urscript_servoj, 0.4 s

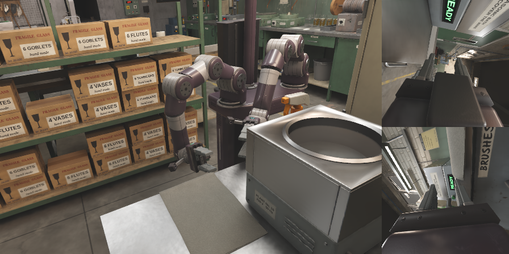R joints 74 61 29 97 -77 -111 -96, 352 -481 873, 94 1 33, 33 1 -94, 45. L joints -62 48 27 74 12 -59 84, 408 -389 928, 62 -79 -1, 0 0 100, 51. Torso joints 605. Camera 968 -829 1351, -81 38 -44, 46 89 -7
servoj([1.2982, 1.0605, 0.4986, 1.6928, -1.3443, -1.9390, -1.6800]) # right
rq_move(133) # right
servoj([-1.0868, 0.8408, 0.4629, 1.2868, 0.2100, -1.0271, 1.4636]) # left
rq_move(117) # left
set_torso([0.605])

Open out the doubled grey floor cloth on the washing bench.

servoj([1.2445, 1.1306, 0.4866, 1.6238, -1.2870, -1.9579, -1.6656]) # right
servoj([-1.0866, 0.8415, 0.4631, 1.2863, 0.2095, -1.0281, 1.4640]) # left
